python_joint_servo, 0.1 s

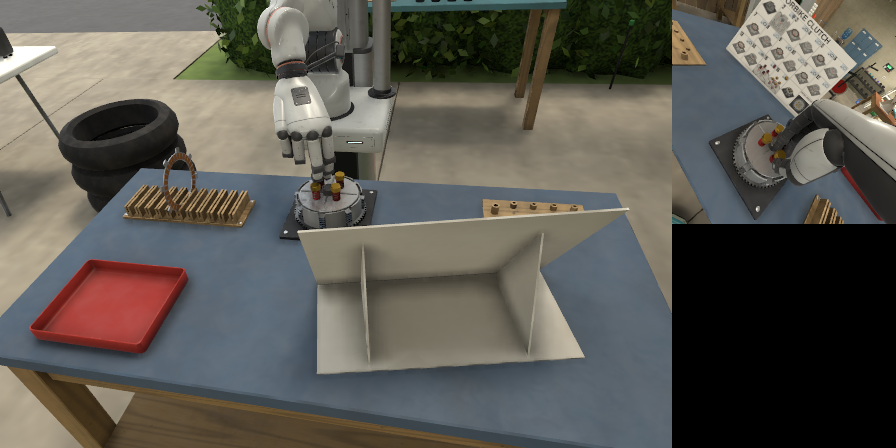R joints -1 -11 135 28 29 -59, 504 84 107, 0 0 -100, 90 43 0, 10, tips 21 50 176, 34 81 179, 9 81 178, -14 60 79, -31 60 72. Torso joints 475. Base. Camera 1304 316 636, -75 -19 -64, -19 98 -7
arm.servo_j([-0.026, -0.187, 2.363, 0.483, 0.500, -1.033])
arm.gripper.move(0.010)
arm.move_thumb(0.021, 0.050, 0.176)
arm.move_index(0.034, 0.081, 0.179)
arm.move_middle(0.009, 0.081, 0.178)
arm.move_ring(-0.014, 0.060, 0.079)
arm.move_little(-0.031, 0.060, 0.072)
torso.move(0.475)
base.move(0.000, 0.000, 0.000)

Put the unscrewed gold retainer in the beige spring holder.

arm.servo_j([0.034, -0.134, 2.315, 0.600, 0.655, -1.409])
arm.gripper.move(0.000)
arm.move_thumb(0.023, 0.064, 0.172)
arm.move_index(0.033, 0.073, 0.176)
arm.move_middle(0.009, 0.076, 0.175)
arm.move_ring(-0.014, 0.061, 0.079)
